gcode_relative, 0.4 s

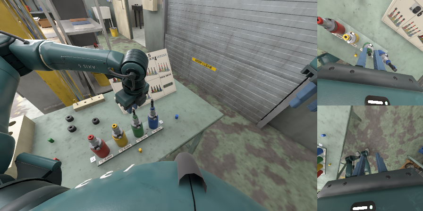R 393 -323 1104, 0 -1 -100, -12 -99 1, 31. L 386 185 984, 13 26 -96, 91 -42 1, 20. Base. Head 12 46. Camera 108 17 1315, 68 14 -72, 21 -98 0

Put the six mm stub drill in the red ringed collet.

T2 G91 G1 X25.1 Y54.8 Z13.8 A0.5 B0.1 C-2.9 S22.3
